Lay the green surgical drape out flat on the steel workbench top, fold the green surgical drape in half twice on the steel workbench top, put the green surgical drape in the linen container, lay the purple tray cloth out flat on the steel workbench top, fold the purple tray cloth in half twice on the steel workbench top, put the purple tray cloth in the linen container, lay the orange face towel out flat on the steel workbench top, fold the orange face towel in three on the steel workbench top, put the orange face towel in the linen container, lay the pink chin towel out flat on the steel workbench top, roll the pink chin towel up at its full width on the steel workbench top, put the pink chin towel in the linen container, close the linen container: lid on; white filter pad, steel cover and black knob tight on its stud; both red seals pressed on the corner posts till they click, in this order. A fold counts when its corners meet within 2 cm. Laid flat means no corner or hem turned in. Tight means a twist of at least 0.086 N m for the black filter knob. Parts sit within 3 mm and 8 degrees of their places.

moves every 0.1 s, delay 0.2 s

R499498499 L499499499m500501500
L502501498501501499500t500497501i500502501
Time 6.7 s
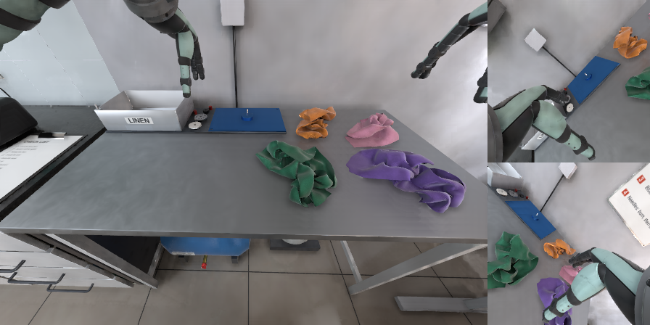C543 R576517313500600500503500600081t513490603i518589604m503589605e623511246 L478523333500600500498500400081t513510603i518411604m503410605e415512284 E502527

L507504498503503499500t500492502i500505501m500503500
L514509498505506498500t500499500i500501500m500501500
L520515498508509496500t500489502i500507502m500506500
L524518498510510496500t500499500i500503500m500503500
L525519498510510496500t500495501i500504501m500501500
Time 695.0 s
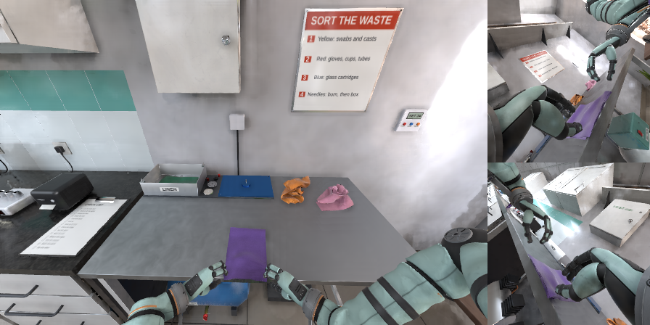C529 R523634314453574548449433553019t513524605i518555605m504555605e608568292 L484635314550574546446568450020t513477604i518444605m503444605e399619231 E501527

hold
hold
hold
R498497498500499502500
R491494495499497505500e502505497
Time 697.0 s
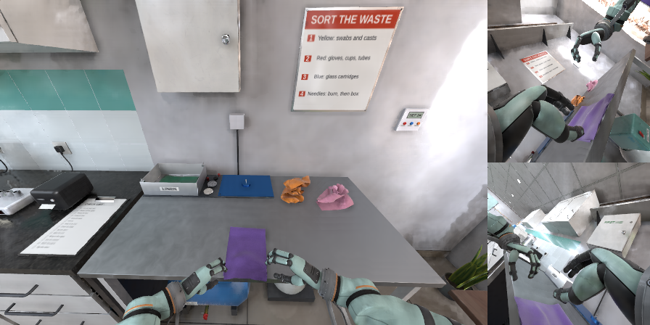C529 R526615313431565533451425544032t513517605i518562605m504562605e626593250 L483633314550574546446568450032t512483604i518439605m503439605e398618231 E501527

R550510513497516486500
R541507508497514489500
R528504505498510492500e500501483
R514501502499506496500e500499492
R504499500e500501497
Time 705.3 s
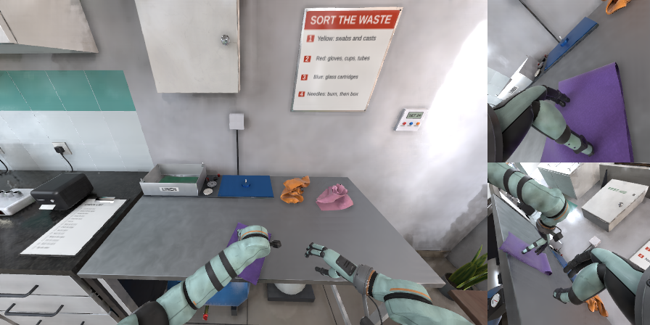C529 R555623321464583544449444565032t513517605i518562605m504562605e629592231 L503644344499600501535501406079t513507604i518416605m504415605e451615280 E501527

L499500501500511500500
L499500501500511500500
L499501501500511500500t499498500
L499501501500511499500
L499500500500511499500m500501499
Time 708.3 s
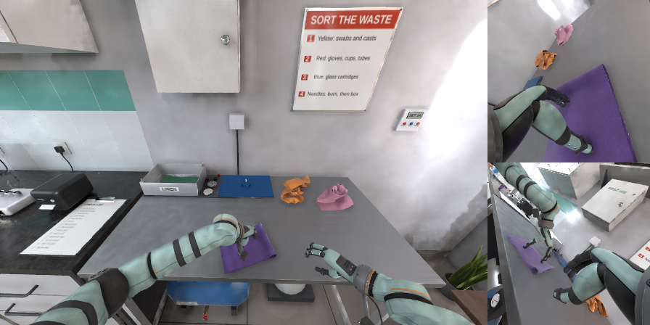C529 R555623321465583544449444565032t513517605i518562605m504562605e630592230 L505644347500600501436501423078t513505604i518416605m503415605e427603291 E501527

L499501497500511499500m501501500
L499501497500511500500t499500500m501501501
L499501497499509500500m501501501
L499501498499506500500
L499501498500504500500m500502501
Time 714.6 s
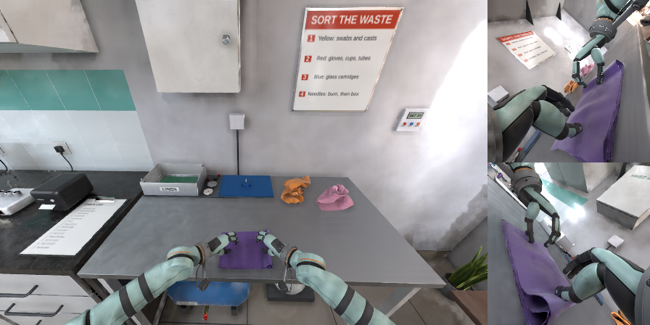C529 R519641345465583544449444565024t512522604i518559605m504559605e596620256 L490642343541583538439555443023t513477604i518442605m504441606e406615263 E501527

R500499489 L500500489
R500500489t501494500 L500500490t501506500
R500500488 L500499490
R500500488 L500500489t501506501
R500500488t500494501 L500500489
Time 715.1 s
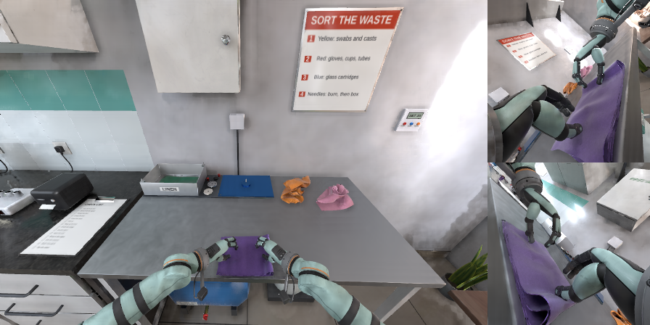C529 R519641340465583544449444565024t513522604i518559605m504559605e596622251 L490642338541583538439556443024t512479604i518442605m504441606e406617258 E501527

R500499489 L500500489
R500500489 L500500489
R500500490t501494501 L500500491t501506501
R500500492 L500500493
R500500495 L500499495
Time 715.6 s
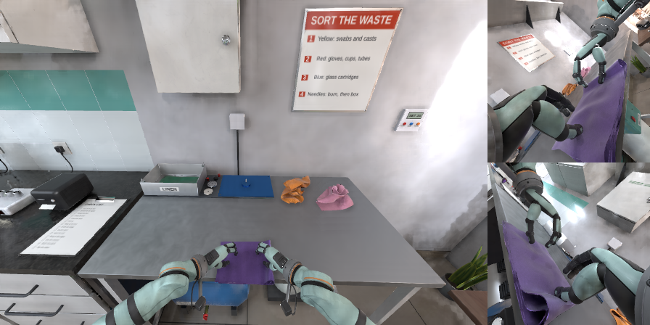C529 R519641334465583544449444565026t513520604i518559605m504559605e596623245 L490642332541583538439556443025t513479604i518442605m504441606e405619254 E501527

R500500497
L500500499
hold
Rt500494501
R500499499t500493501 L500499499t500506501i500499500
R500495499500499501500 L499495499501500499500
R500491499501499502500t500492501i500502500m500501500 L499491499502500498500t500508501i500498500m500498500
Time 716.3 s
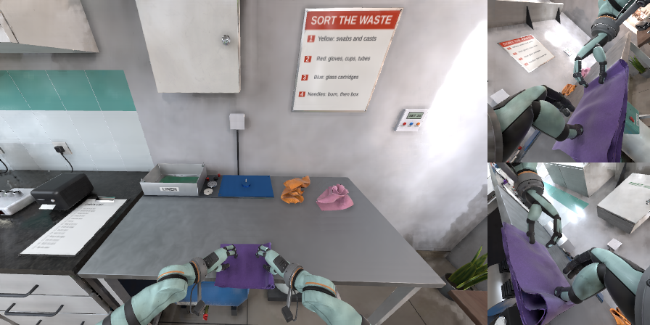C529 R519641332465583544448444565026t513520604i518559605m504559605e596624243 L490642331541583538439556443026t513480604i518442605m504441606e405619252 E501527

R501486498503499502500 L499486498503500497500
R502484494504499503500t500497499i500504500m500505500 L498484493504500496500t500502499i500496500m500496500
R504487485505499505500t500501499m500504500 L496487485505500495500t500499499m500496500
R505491476507500506500t500501499i500504500m500504500 L494490476506500494500i500496500m500496500
R506493468507500506500t500499500i500505500m500504500 L493492467506500493500t500502500i500495500m500495500
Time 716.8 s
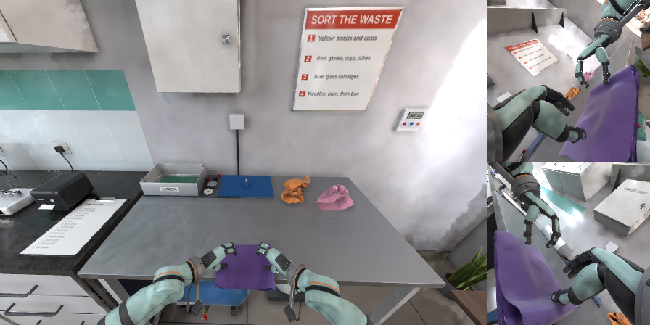C529 R519636330462580546449440562036t513512605i518561605m504561605e599623242 L489637329544580541442560446036t513487605i518439605m504439606e403619249 E501527

R504498464507499505500t500497500i500505500m500505500 L493498464506499494500
R500509467506498505500t500495500i500505500m500506500 L496508468505498495500t500505500i500494500m500495500
R498519476505498505500t500497500m500503500 L498518476505497495500t500503500i500497500m500497500
R498525487505498504500t500494500i500506500m500505500 L499525487505497495500t500506500i500494500m500494500
R498527496505499504500t500497500i500503500m500503500 L501528496504498495500t500503500i500498500m500497500
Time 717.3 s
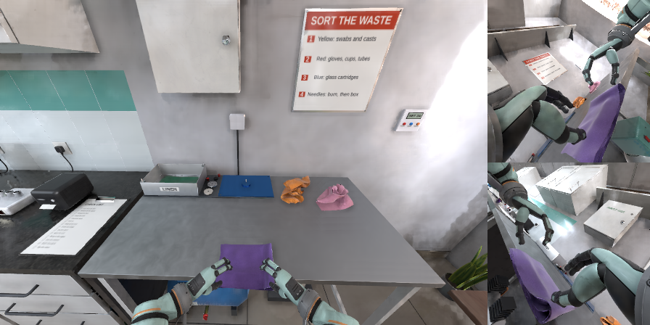C529 R521635315453569555455428553044t513511605i518568605m504568605e601622225 L486635314552570550450572452043t513489605i518433605m504433606e401620231 E501527

R499525502505499505500t500493500i500507500m500507500 L502526503505499495500t500508500i500493500m500493500
R498519505504499505500t500497500i500503500m500503500 L502519506505500495500t500504500i500497500m500497500
R497509509503500503500t500495500i500505500m500505500 L503509509t500505500i500495500m500495500
R497502512 L504502511t500503500i500497500
R497499515t500497500m500503500 L505499514500500500500
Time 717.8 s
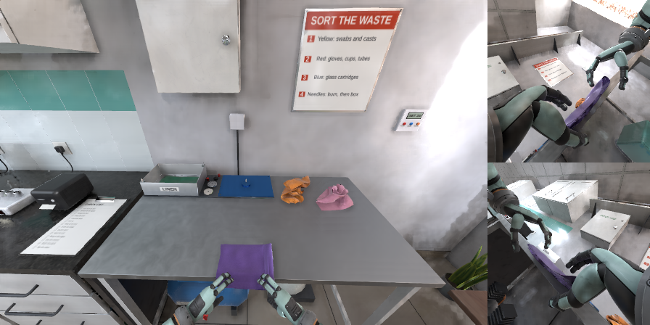C529 R520648312446559560461420545058t513504605i518575605m503575605e599624222 L487649312556559558459581458058t513496605i518425605m503425606e404622227 E501527

R496499515m500501500 L504499515
R497499512 L503498512
R499497507t500504500i500495500m500495500 L502497506t500497500i500504500m500504500
R501495501 L500495500m500505500
R503493496t500508500i500491500m500491500 L497492497t500492500i500508500m500509500
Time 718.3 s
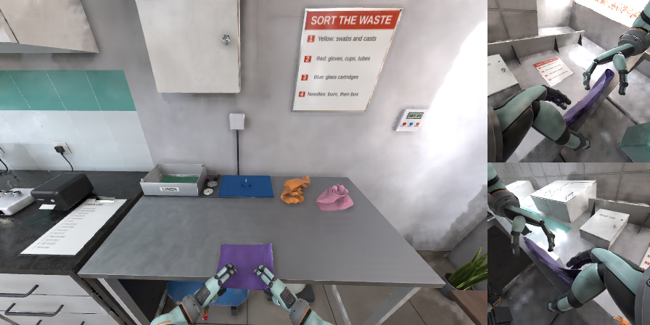C529 R518649320446558560462419544064t512501605i518578605m503578605e596625229 L489650319557558558459581458064t513499605i518423605m503423606e407623234 E501527

R503489494t500511500i500489500m500489500 L496490495t500490500i500511500m500511500
R503487495t500511500i500488500m500488500 L496488495t500490500i500511500m500512500
R503487497t500510500i500493500m500495500 L497487497t500490500i500511500m500506500
R502489498t500509500i500495500m500495500 L498488499t500490500i500506500m500506500
R501490499t500503500i500495500m500495500 L499490499t500495500m500502500
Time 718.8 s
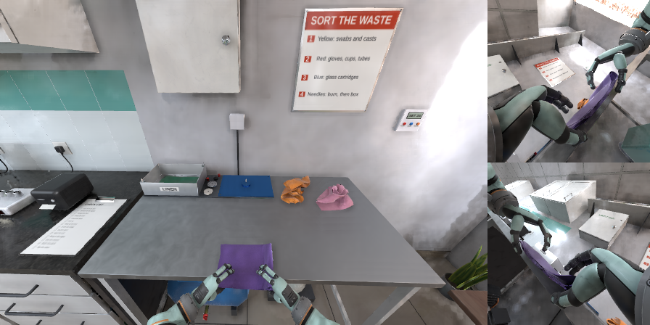C529 R519645319446558560462419544040t513512605i518565605m503565605e598624228 L488646318557559558459581458042t513489605i518434606m504435606e405622233 E501527

R500493500t500504500i500496500 L500493499t500497499i500504499m500505499
R500496499t500503499m500498499 Li500502500m500502500
Rt500501500m500499500 L500498500t500497499i500502499m500502499
Rt500501500 Lt501491498i500505499m500502499
Lt501484496i499509497m500505498
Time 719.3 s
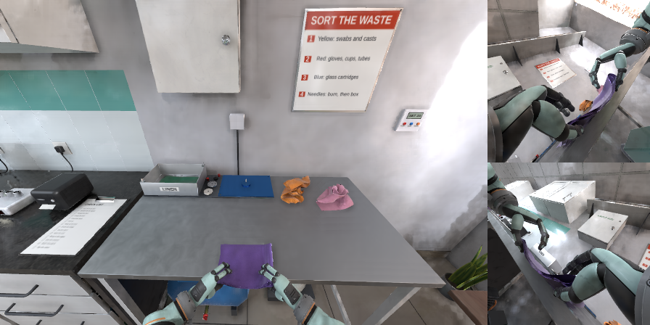C529 R520641319446558560462419544025t513521604i518558605m503558605e599624227 L487642318557559558459581458026t513481604i518442605m504442605e404622232 E501527

Lt500501501i500499501m500500501
Lt499505502m500499501
hold
Lm500499500
hold
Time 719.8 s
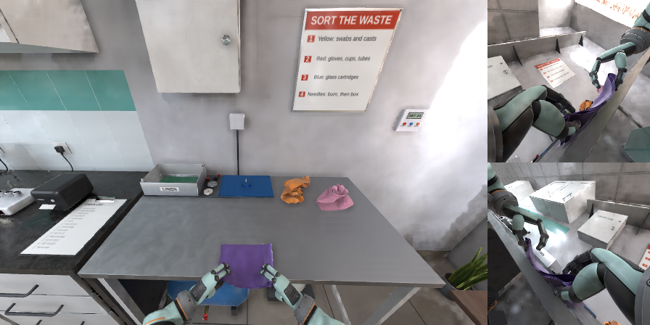C529 R520641319446558561462419544025t513521605i518558605m503558605e599624227 L487642318557559558459581458018t513475604i518445605m504443605e404622232 E501527

hold
hold
R500498501498500498500t500503500i500497500m500497500 L500498501499500501500t500497500i500503500m500503500
R500498502497500497500t500505499m500498499 L499498502497500503500t501494499i500504499m500501500
R501499501498500498500t500502500i500498500m500498500 L499499501t500497500i500503500m500502500
R502500499498500499500t500505500i500495500m500495500 L498500500499500502500t500495500i500505500m500505500
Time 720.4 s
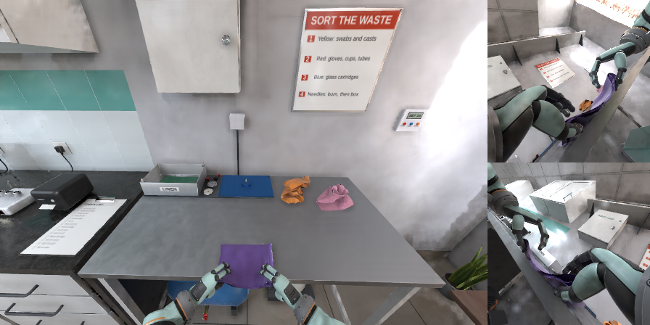C529 R520641319447560559460420546022t513522605i518556605m504557605e600623228 L487642319556560557458580457021t513478605i518444606m504444605e404622233 E501527

R502501498i500495500 L498502498499500501500
R502502498t500504500i500495500m500495500 L499502497t500495500i500505500m500505500
R501501498t500505500i500494500m500495500 Lt500495500i500506500m500505500
Rt500505500i500495500m500495500 Lt500495500i500506500m500505500
Ri500494500m500495500 Lt500495500i500506500m500505500
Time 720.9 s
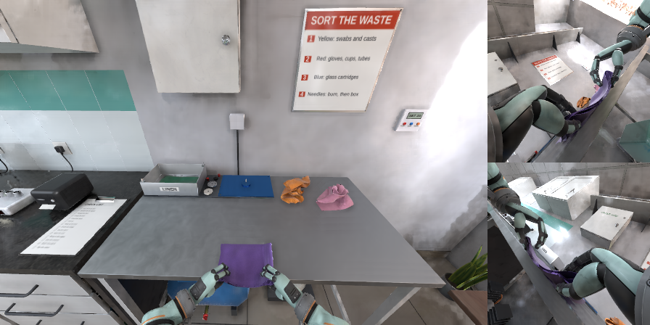C529 R521642319448563558459422547012t513527605i518551605m504551605e600623228 L486643318555563556456578455010t513472605i518450606m504449605e403621232 E501527

Rt500505500i500494500m500495500 Lt500495500i500506499m500505500
Rt500505500i500494499m500494500 Lt500494500i500507499m500505500
Rt500506499i500493498m500494499 Lt500493499i500507498m500506499
Rt500505499m500493499 Lt500497499m500507499
Rt500508497i499494498m500497498 Lt500492498i499504499m500503499
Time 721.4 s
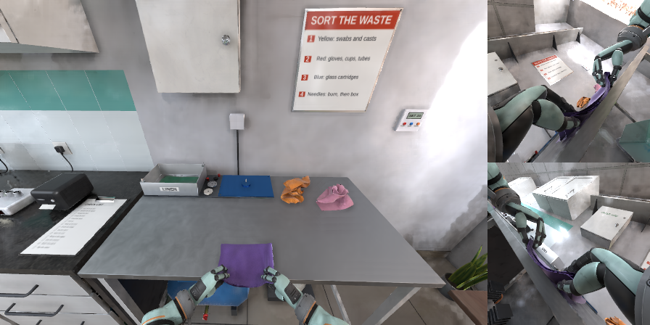C529 R521642319448563558459422547002t513530606i518545606m503545606e600623228 L486643318555563556457578455001t513468606i519455606m503455606e403621232 E501527

Rt501515495i498490496m500495497 Lt501485495i498508497m500505497
Rt502522491i498486494m501493495 Lt501477492i498512495m501506496
Rt502523491i498485494 Lt502475490i498515493m501508495
Lt502475491i498515494
Lt502476491
hold
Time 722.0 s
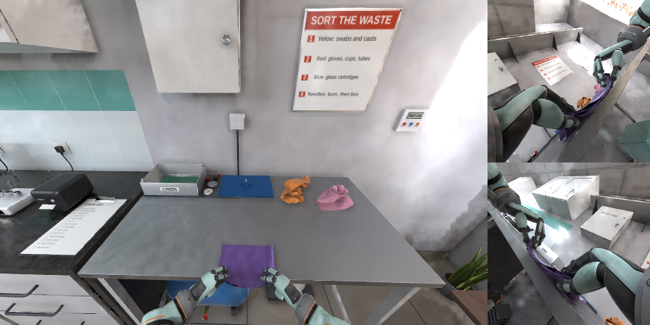C529 R521642319448563558459422547000t514531605i521543606m504543606e600623228 L486643318555562556457578455000t513467606i518455606m504456606e403621232 E501527

hold
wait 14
R500493503499501499500 L500494503499499501500
R500486507497502497500 L500486507497498503500
R499477513495503495500 L501477512495497505500
R499470517494504495500 L502470516494495506500
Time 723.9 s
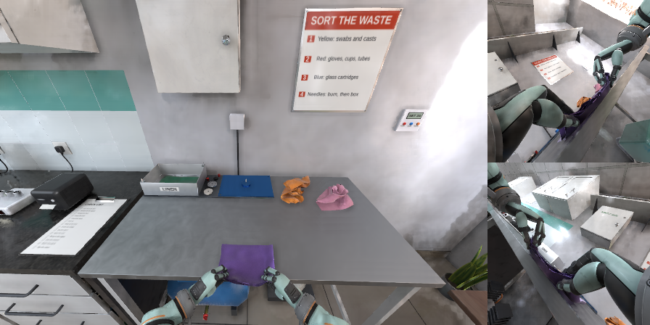C529 R521640320449564558459423549000t513531605i519543606m504543606e600623229 L486641319553564555456577454000t512467606i514455606m504456606e404622232 E501527

R500467519494505495500 L501467518494495505500
R500468520494506495500 L501467518495495504500
R500468520494506496500 L501468519495494505500
R501467520494506496500 L500468520494494505500
R501468521495505496500 L500468521494494504500
